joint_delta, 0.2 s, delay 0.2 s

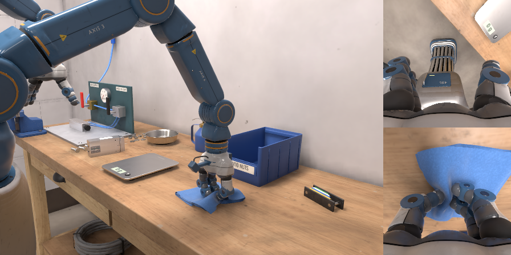R joints 43 42 -19 93 1 30 -94, 303 -575 25, -1 -1 -100, 78 63 -2, 8, tips 0 -15 112, 15 16 114, -15 15 114. L joints -50 45 -22 91 -2 58 123, 440 -81 256, 0 0 -100, 0 -100 0, 115, tips 0 72 116, 15 -71 117, -15 -71 117. Torso joints 287. Camera -481 -541 385, 97 4 -23, 4 -100 0

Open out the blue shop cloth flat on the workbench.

R499498499500499502501503t500498502i500501502m500501502
